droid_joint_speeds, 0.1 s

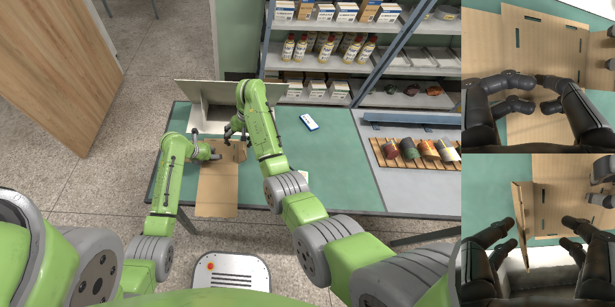R joints -19 28 18 64 133 138 56, 575 5 934, 0 11 -99, -5 99 11, 65, tips 18 -40 146, 18 41 147, -18 41 147, -18 -41 147. L joints 1 -23 51 74 49 -93 122, 528 115 876, 39 -35 -85, 1 -92 38, 0, tips 0 0 147, 18 -11 108, -18 -11 108, -18 11 108. Torso joints 764. Base. Head 4 58. Camera 99 5 1597, 53 4 -85, 7 -100 0

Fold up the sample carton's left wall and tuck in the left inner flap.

[0.01, -0.01, 0.25, -0.11, -0.41, 0.41, -0.34, 0.82, 0.000, -0.027, 0.005, 0.000, 0.054, 0.009, 0.000, 0.054, 0.009, 0.000, -0.051, 0.009, 0.00, 0.00, 0.00, 0.00, 0.00, 0.00, 0.00, 1.00, 0.000, 0.000, 0.000, 0.000, 0.000, 0.000, 0.000, 0.000, 0.000, 0.000, 0.000, 0.000, 0.000, 0.000, 0.000, 0.00, 0.00, 0.00]
